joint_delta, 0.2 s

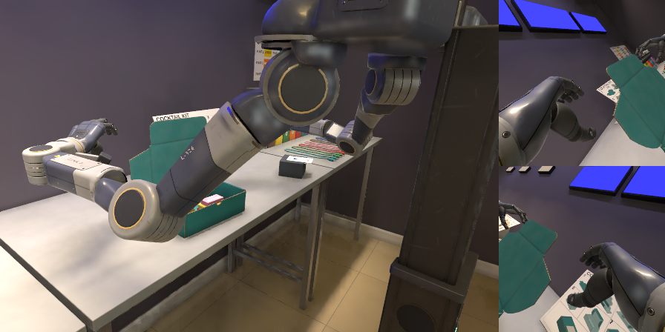R joints 47 53 -52 49 133 -62 -93, 661 -241 1135, 52 65 -56, 35 43 83, 70, tips 15 4 124, 21 89 126, 4 89 125, -12 90 121, -28 92 108. L joints 43 50 -42 49 -56 64 89, 664 229 1135, 51 -66 -56, -34 44 -83, 70, tips 15 -4 124, 21 -90 126, 4 -89 125, -13 -90 122, -27 -89 109. Torso joints 720. Base. Camera -174 609 1368, 62 -72 -31, -75 -66 4

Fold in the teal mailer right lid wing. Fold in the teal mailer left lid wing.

R500502500504499503505501t500500500i500501500l500500500 L498500507504492501508499t500500500i500500500m500500500r500500500l499497499 T487 B500500500
